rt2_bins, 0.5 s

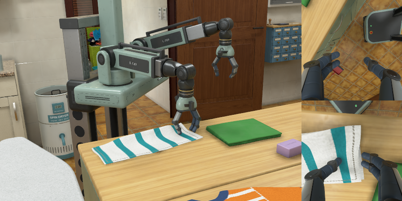R 453 -329 867, -1 0 -100, 62 78 0, 47, tips 0 -33 145, 12 31 146, -12 31 146. L 523 84 1013, 0 0 -100, -98 18 0, 58, tips 0 38 146, 12 -37 147, -12 -37 147. Camera 853 -1560 1404, -39 87 -30, 92 40 -4

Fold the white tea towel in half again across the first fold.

0 125 123 128 128 128 128 190 128 132 128 128 123 128 128 123 128 128 128 128 128 128 128 136 128 128 128 128 128 128 128 128 128
